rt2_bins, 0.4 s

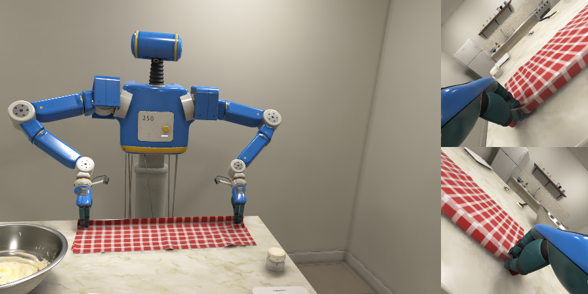R 406 -268 21, 13 0 -99, 99 1 13, 0, tips 15 36 125, 21 49 125, 6 48 125. L 406 329 22, 14 -1 -99, -99 0 -14, 0, tips 15 -39 125, 22 -49 125, 8 -49 125. Base. Camera 1777 -112 672, -94 24 -23, 22 97 8

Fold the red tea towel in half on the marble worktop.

0 141 128 158 128 128 126 255 128 128 128 128 128 128 128 128 128 141 129 158 129 130 128 255 128 128 128 128 128 128 128 128 128 128 128 128
